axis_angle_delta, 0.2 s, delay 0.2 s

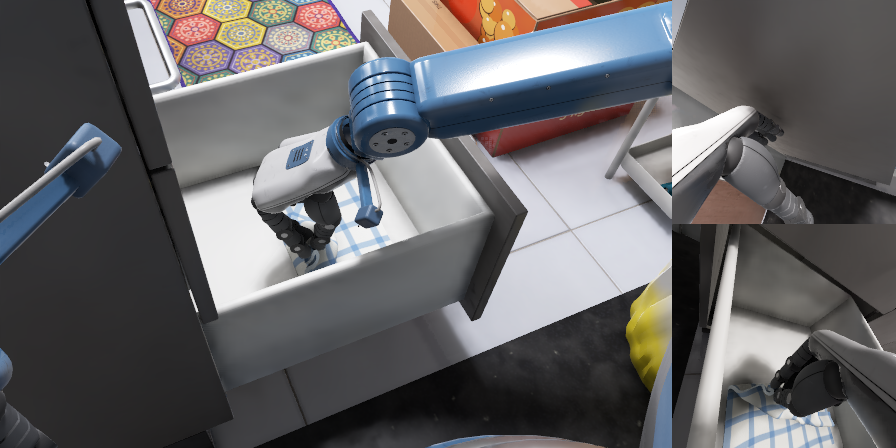R 444 -419 220, -12 -8 -99, 97 19 -13, 0, tips 20 54 177, 35 69 178, 7 73 177, -14 61 79, -31 60 72. L 509 -3 529, 0 0 -100, -100 0 0, 136, tips 21 16 175, 30 -149 177, 6 -149 178, -18 -150 173, -40 -147 146. Camera 236 22 911, 21 -56 -80, -93 -37 2

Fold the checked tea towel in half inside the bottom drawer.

right position: -4.0 -0.5 -0.5; rotation: -0.14 0.43 0.89 16.9; thumb: 0.5 3.1 -1.2; index: -0.5 -1.4 -0.6; middle: 0.0 -1.3 -0.7; ring: 0.0 0.1 0.0; little: 0.1 0.0 0.0
left position: 0.0 0.0 0.0
